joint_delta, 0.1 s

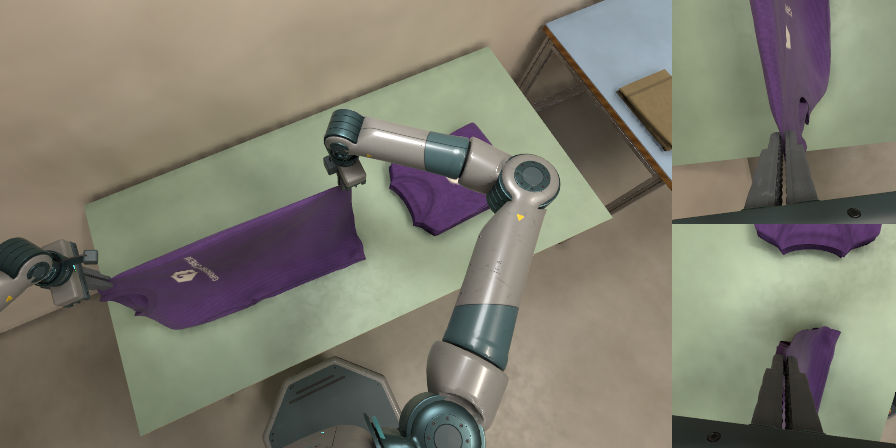R joints 90 53 -91 102 -93 86 -41, 618 -329 299, 5 1 -100, -100 0 -5, 4. L joints 109 46 -119 103 -83 70 -38, 621 294 301, 5 0 -100, -100 0 -5, 5. Torso joints 854. Base. Camera 214 -159 1234, 31 -11 -94, -41 -91 -3

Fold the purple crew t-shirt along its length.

R552495517489528541493496 L547498520485533543483502 B500500500
